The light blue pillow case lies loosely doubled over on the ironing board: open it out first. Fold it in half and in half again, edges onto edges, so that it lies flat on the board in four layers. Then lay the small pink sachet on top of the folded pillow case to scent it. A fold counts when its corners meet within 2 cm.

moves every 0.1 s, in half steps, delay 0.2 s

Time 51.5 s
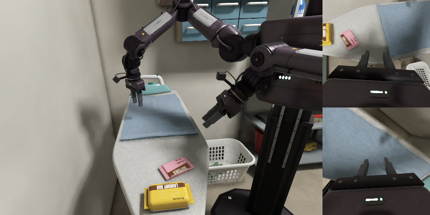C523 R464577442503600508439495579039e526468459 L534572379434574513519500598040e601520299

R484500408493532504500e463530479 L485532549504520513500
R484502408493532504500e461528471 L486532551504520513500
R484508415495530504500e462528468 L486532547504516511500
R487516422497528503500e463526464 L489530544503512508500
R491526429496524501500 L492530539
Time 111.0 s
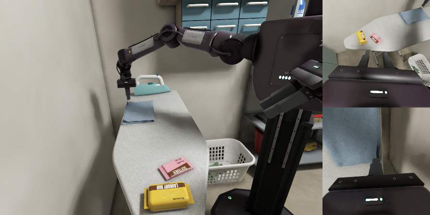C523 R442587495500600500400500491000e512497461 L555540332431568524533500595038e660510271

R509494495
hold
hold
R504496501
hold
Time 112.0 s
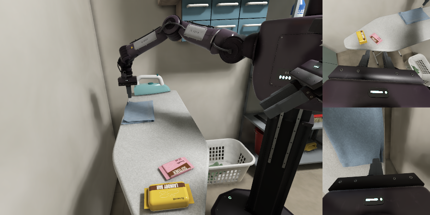C523 R445584493500600500400500491000e515489461 L555540333431568524533500595038e660510271

R505498490500504500500
R509500463500512500500
R512502435501520502500e508472491
R515500413501528502500
R519500399500532500500
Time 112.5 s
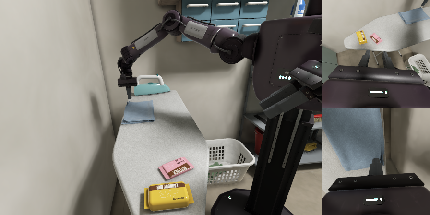C523 R445585487500600500400500497000e515484459 L555540333431568524533500595038e660510271

R519504394500534500500
R518504395500534500500
R518504395500534500500
R519508399498532501500
R519516411498528501500
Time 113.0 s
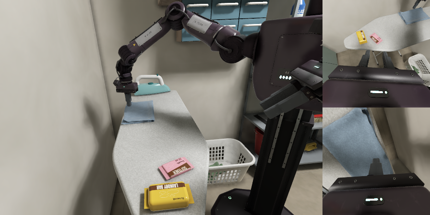C523 R449586459500600501404500528000e518477458 L555540332431568524533500595038e660510271

R515524432499524498500e483522493
R509530453499518498500e480524492
R504530467500510500500
R497522478
R492512484
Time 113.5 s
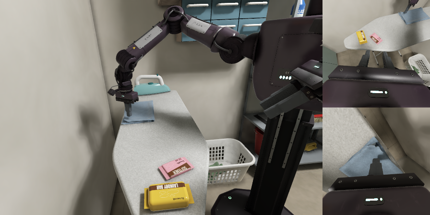C523 R452592440500600501413500549000e516481457 L555540332431568524532500595038e660510271

R488504483498500501500
R489500480
R489498479
R489498479
R489498480
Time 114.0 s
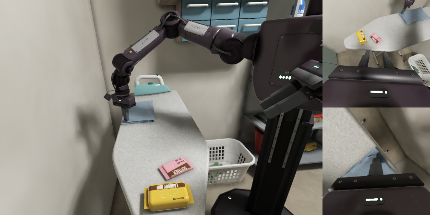C523 R449595434500600500413500549000e512485455 L555540333431568524533500595038e660510271

R492500484
R494500489
hold
R502498499
hold
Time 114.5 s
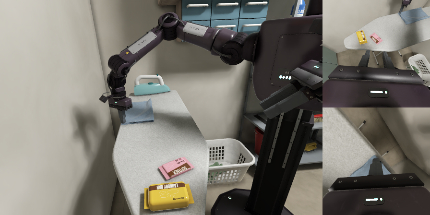C523 R446595430500600500413500549000e509487452 L555540332431568524533500595038e660510271

R502496499
R504488499
R504472501
R509458495500504500500
R520452483500510500500
R525454473500514500500
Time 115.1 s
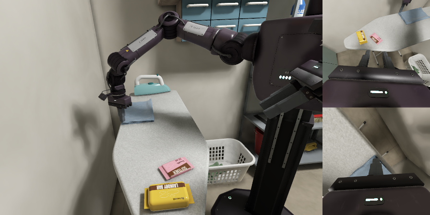C523 R446592430500600500413500550000e510486452 L555540332431568524533500595038e660510271

R527462472502516499500
R521472476502514499500
R513484487
hold
hold
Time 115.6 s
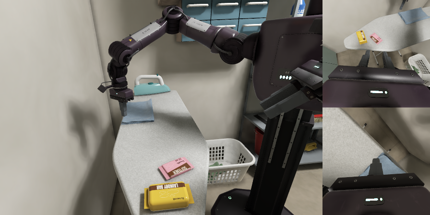C523 R451582423500600501420500560000e513481453 L556540332431568524533500595038e660510271

hold
hold
R504498501
hold
R504498501
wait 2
R513496487498502501511
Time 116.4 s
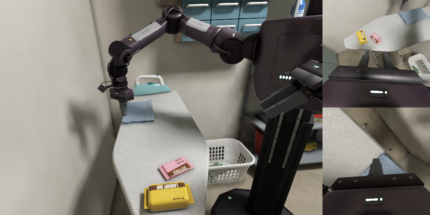C523 R451582423500600500420500560000e513481454 L555540332431568524533500595038e660510271

R525496473498506501521
R539494453501510502500e501496496
R552492436501512502532e499494492
R559492425500514500500
R563492422500516500540
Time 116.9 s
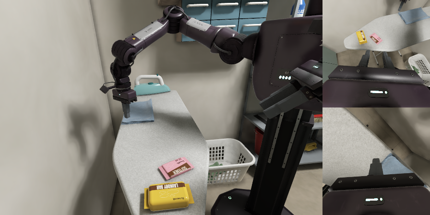C523 R457582415500600500423500564000e514480454 L555540333431568524533500595038e660510271

R563494422500516500537
R563492422499516498533
R563492422499516498500
R564492420500516500515
R564492420500516500500e487480448
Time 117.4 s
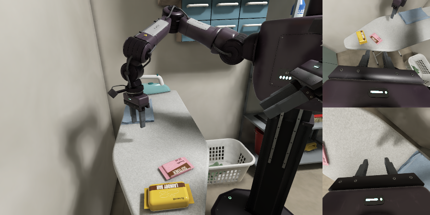C523 R473580393500600500434500575053e512481451 L555540333431568524533500595038e660510271

R564492420498516501510e489478442
R562492420498516501500
R561494423499514498500
R561502423499514498503
R559514425498512501504
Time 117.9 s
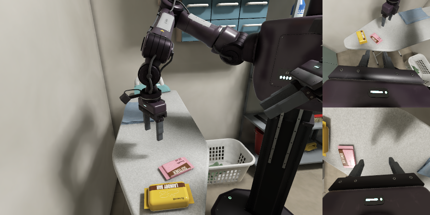C523 R490578371499600501446499584074e509476438 L556540332431568524532500595038e660510271

R557526432498510501500e482520434
R551532439e478534440
R538528456499504498500e482532453
R525518473e484536472
R511508488498502501500e488528489
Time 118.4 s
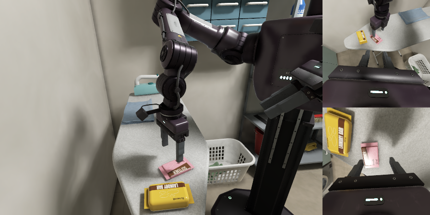C523 R505585352500600501453500588078e505478419 L556540332431568524532500595038e659510271

R504502499e495512497
hold
hold
hold
hold
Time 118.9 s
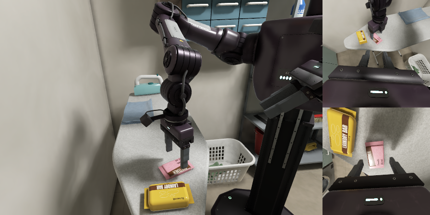C523 R507587350500600500454500589078e503483416 L556540333431568524533500595038e659510271

hold
R501498502
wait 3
R503508501
R503516501
R503524501
R504528499
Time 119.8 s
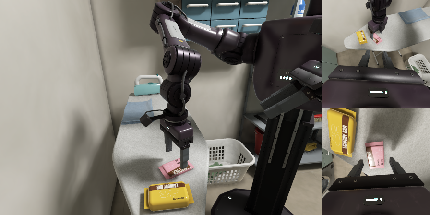C523 R507587350500600500454500589078e503483416 L556540332431568524533500595038e659510271

R504526501
R503520501
R503516501
R503512501
hold
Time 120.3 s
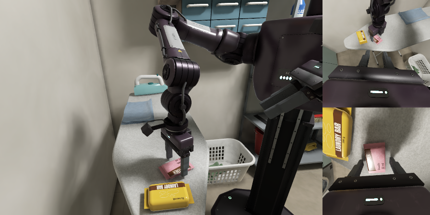C523 R507594350500600500454500589078e502486414 L555540332431568524533500595038e659510271

hold
hold
R503498501500500500496
hold
hold
R500498500500500500496
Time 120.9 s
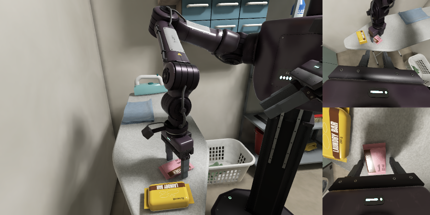C523 R507596350500600500454500589078e502487413 L556540332431568524533500595038e659510271

hold
R503500501500500500496
hold
R503498501501500502496
hold
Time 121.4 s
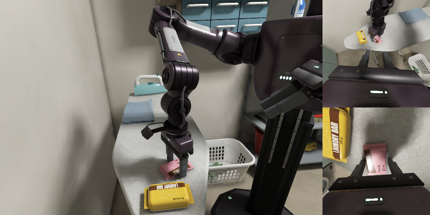C523 R507596350500600500454500589067e502487413 L556540332431568524533500595038e659510271

R503498501500500500496
hold
R501498502500500500496
hold
hold
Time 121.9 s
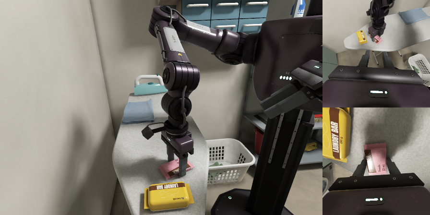C523 R507596350500600500454500589059e502487413 L556540332431568524533500595038e659510271

R503498501500500500496
hold
R503500501500500500496
hold
R503500501500500500496
R503492501
R503480501500500500506
R498464507500498500500
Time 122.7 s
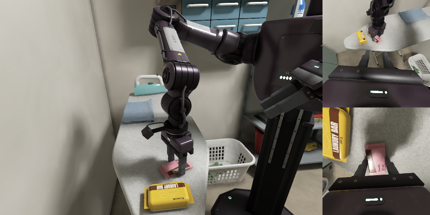C523 R507596350500600500454500589054e502486413 L556540332431568524533500595038e659510271

R494450521500494500500
R486448545500488500506
R477456569500480500500e504500581
R470468586500476500500
R465474596500474500500
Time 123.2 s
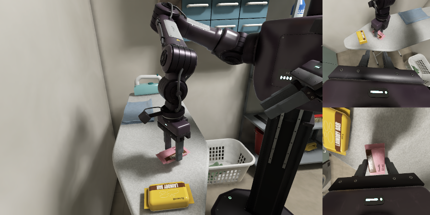C523 R504585356500600500448500586052e503483421 L556540332431568524533500595038e659510271

R465478598500470500500e523514594
R465484598503470501506e529510585
R470488586503474501500e525526574
R479494564503480501500e517538556
R483498550503484501500e511540539
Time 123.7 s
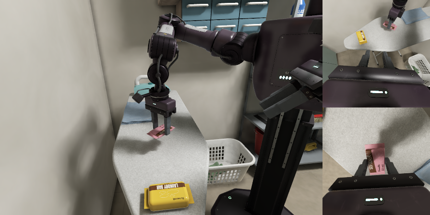C523 R494579382500600500428501569052e508488450 L555540333431568524533500595038e660510271

R484498546503486501500e511536532
R485498543501486502500e516516528
R486498547501484502500e523480526
R485496556501482502500e535440522
R484496560500482500500e540422514
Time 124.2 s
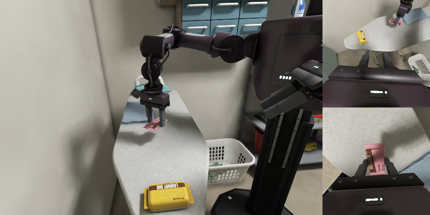C523 R489579395500600500418500557051e512499462 L555540332431568524533500595038e660510271

R480498568500480500500e541428509
R472498581500474500500e544440511
R467498596500468500500
R464498601500466500500
R464498601500466500500
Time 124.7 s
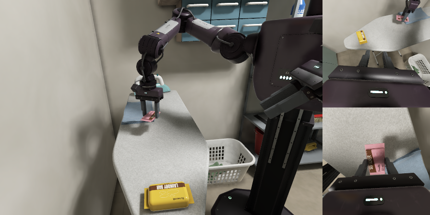C523 R483579414500600500407500538051e524481467 L556540332431568524533500595038e660510271

R465498598501468502500
R467498597501468502500
R467498597500466500500
R466504594500470500500
R470518586501478502500
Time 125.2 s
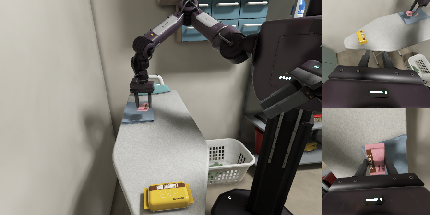C523 R472579441500600500400500507051e532472469 L555540333431568524533500595038e660510271

R475532576501484502500
R479544564
R483548550
R491544535
R496534520
